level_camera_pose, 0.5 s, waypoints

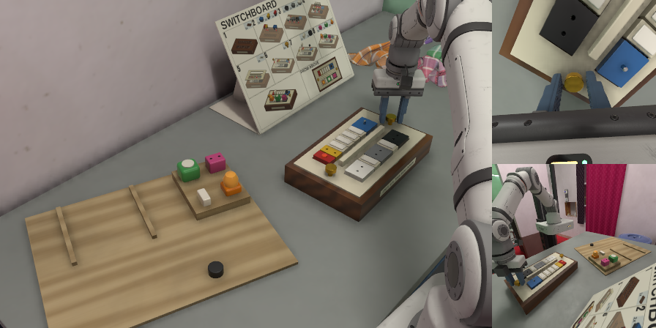R 346 712 1072, -1 100 0, -100 -1 3, 32. Base. Camera 788, -1 62 78, 100 1 0
R586678518499600500400499503032 B500500500

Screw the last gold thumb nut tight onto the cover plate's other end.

R587678518500600499453499412032 B499500500
